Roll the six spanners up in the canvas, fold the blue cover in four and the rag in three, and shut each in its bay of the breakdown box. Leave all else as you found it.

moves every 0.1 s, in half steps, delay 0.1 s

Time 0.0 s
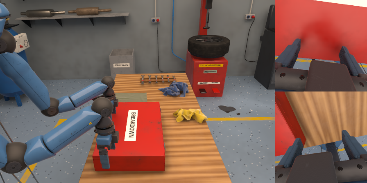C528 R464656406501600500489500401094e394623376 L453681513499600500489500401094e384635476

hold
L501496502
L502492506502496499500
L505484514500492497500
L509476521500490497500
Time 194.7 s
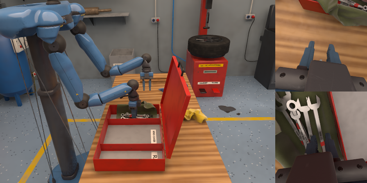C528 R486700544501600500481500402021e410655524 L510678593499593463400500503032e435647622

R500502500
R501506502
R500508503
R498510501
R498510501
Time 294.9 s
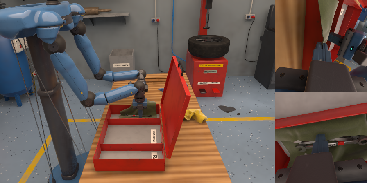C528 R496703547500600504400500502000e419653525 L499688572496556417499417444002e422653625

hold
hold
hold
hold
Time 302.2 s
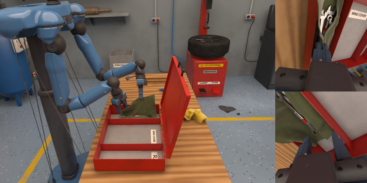C528 R468684539517596523447529420050e385658517 L498678564498590457498457410002e427650614

R476500506491470492500
R475502507491470492500
R473500508491468492500
R472500507491468495500
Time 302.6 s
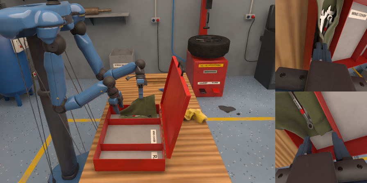C528 R463684540519596521469526409050e378657516 L498678564498590457498457410002e427650614

R476498506491472495500
R479498506491476495500
R485500504492482496500
R490502503496486498500
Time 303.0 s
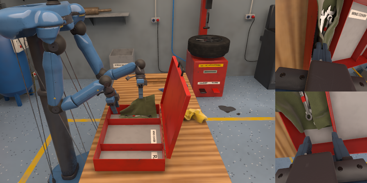C528 R457684541519596518491520402050e374656514 L498678564498590457498457410002e427650614

hold
R498498501500498500500
R500498500
hold
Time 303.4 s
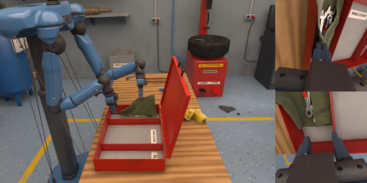C528 R456684542519597517498518402050e373656514 L498678564498590457498457410002e427650614

R503500500500500500490 L500500500
R511498504498500501500 L501504504493500501500
R520498510498500501480 L501508507486500501500
R527500515497500502500 L503512510480500500500
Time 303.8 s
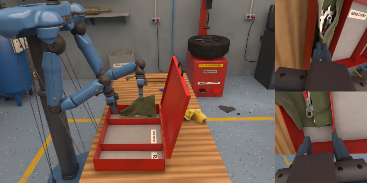C528 R457684542519597517498518402050e374656514 L498678564497589455498455411002e427651615

R532502518497500502478 L503514510476500501500
R537504522495500504500 L503516510473500501500
R541504524495500504490 L506516511471500502500
R542506525495500504500 L506518511470500501500
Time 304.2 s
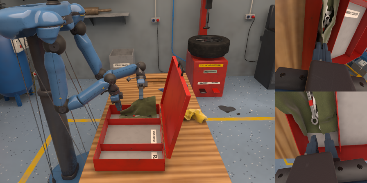C528 R465685547516598514498514401013e387658517 L499682567497578438498438422002e424652620

R544510527492500503491 L506520511470500501500
R548514529492500503500 L505518509473500501500
R546518530494498505500 L503516508478498502500
R541520529492498506500 L501514504483498501500
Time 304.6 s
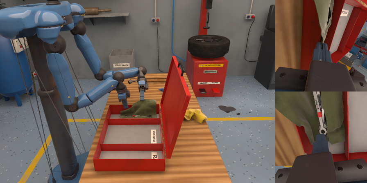C528 R474687552514599509497510401000e397657521 L500685569496564424499424436002e423653623

R534520527491500505500 L500510503487500500500
R524520517494500502500
R512520509497500502500 L498500501
R505518504497500502500
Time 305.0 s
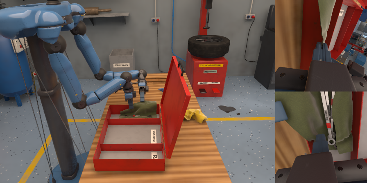C528 R482692558510599503498504400000e406656525 L500688569496557418499418443002e422653624

R504518502496500501500
R504518502 L500500500
R502516503
R500512503
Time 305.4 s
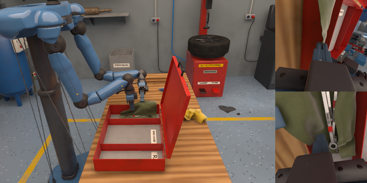C528 R483696558508600501498501400000e408656526 L500688569496557418499418443002e422653624

R500510503498500501500
hold
hold
R500500500
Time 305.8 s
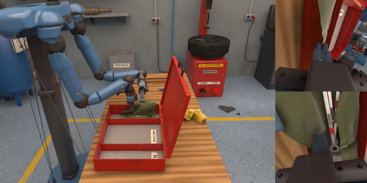C528 R483699559508600500498500400000e408656526 L500688569496557418499418443002e422653624

hold
R500500500502500499500
R503504498500500497500
R506508498499500493500
R509512498500500490500
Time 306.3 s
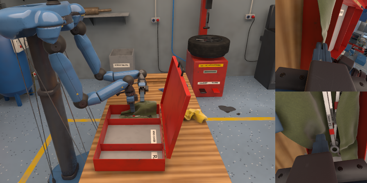C528 R484700559511599500498500400000e407656526 L500688569496557418499418443002e422653624

R512514499500500490500
R513514497500500490500
R513514497500500490500
R510516497499500493500
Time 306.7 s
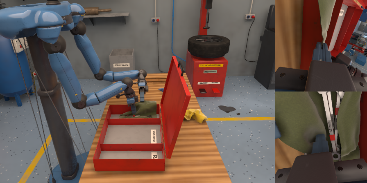C528 R487703558517599500498501400000e405656525 L500688569496557418499418443002e422653624

R507516499499500496500
R507514499499500496500
R504512499499500496500
R500508497500500497500
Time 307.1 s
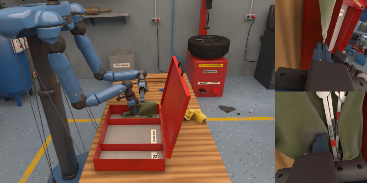C528 R488706558521598499498500400000e404656525 L500688569496557418499418443002e422653624

R499504496
R498502491
R499502488
R499502488
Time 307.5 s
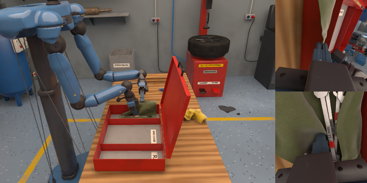C528 R488707556522598500498500400000e403657524 L500688569496557418499418443002e422653624

R499502488
R499500486
R499498486
R500500487
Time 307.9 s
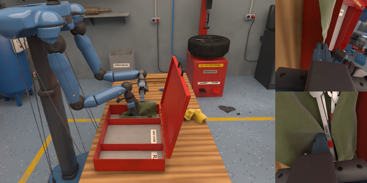C528 R488707554522598500498501400000e402657523 L500688569496557418499418443002e422653624

R500500490
R500500490
R500502490
hold
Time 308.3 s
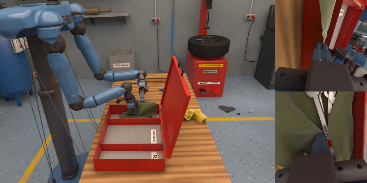C528 R488707552522598500498501400000e402657523 L500688569496557418499418443002e422653624

hold
hold
hold
hold
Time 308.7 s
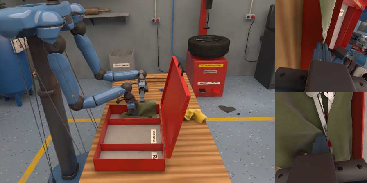C528 R488707551522598500498500400000e401657523 L500688569496557418499418443002e422653624

hold
hold
hold
hold
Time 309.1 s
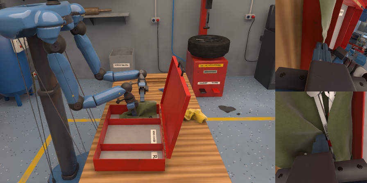C528 R488707551522598500498500400000e401657523 L500688569496557418499418443002e422653624

hold
hold
hold
hold
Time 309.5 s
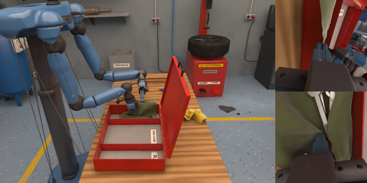C528 R488707551522598500498500400000e401657523 L500688569496557418499418443002e422653624

hold
hold
hold
hold
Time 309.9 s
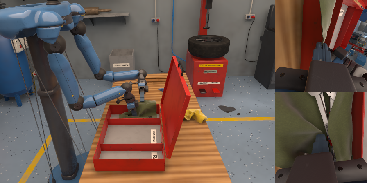C528 R488707551522598500498500400000e401657523 L500688569496557418499418443002e422653624

hold
hold
hold
hold
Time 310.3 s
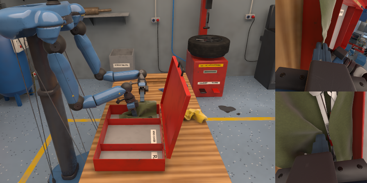C528 R488707551522598500498500400000e401657523 L500688569496557418499418443002e422653624

hold
hold
hold
R500500497
R499500496
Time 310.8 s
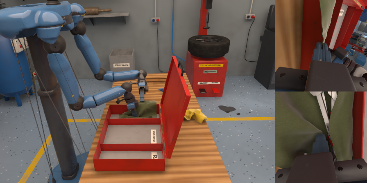C528 R488707551522598500498500400000e401657523 L500688569496557418499418443002e422653624

R501500494
R501500494
R501500494
hold
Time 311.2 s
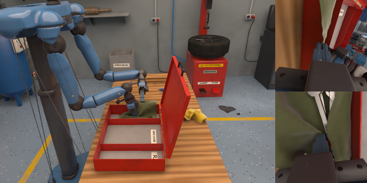C528 R488707550522598500498500400000e401657522 L500688569496557418499418443002e422653624

hold
hold
R499500506
R500500510
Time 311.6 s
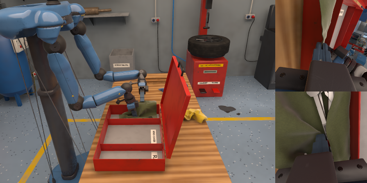C528 R488707550522598500498500400000e401657522 L500688569496557418499418443002e422653624

R501500514
R498498517
R497494515
R497488512
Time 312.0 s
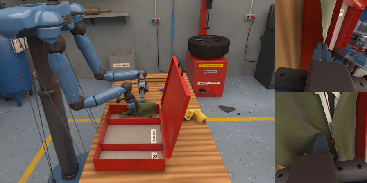C528 R488707553522598500498500400000e402657523 L500688569496557418499418443002e422653624

R495474509
R489462509501500502500
R481456508500500503500
R475454507500500503514
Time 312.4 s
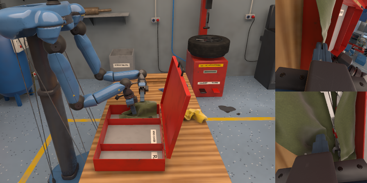C528 R486700555521598500498501400000e402657523 L500688569496557418499418443002e422653624

R462452504500500503509
R450452501500500503516
R443458499500500503500
R442466497500500503524
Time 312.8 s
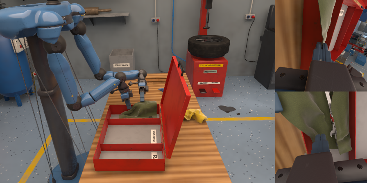C528 R475689556519598500498500400012e397657522 L500688569496557418499418443002e422653624

R443478499
R450490501501500502506
R458496502
R466498501
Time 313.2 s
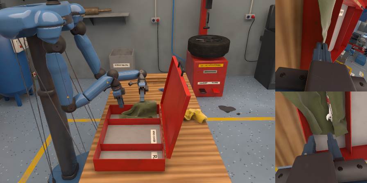C528 R464685556519598500498501400030e390658518 L500688569496557418499418443002e422653624

R473498501
R480500500
R487500500
hold
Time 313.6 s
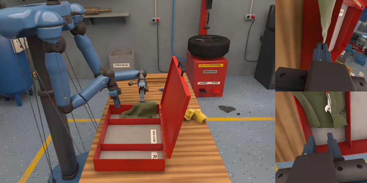C528 R459685556519598500498501400030e386658516 L500688569496557418499418443002e422653624

hold
hold
L499494498504500499500
L499486498512500499500
R500500500 L498482494517500499500
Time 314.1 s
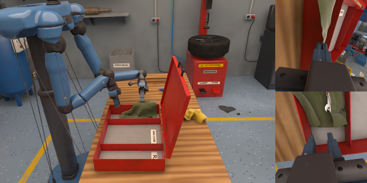C528 R459685556518598500498501400030e386658516 L500687569496558419499419442002e422653624

L497480490520500500500
L497480487526500500500
L497478487528500501500
L498478484530500499500
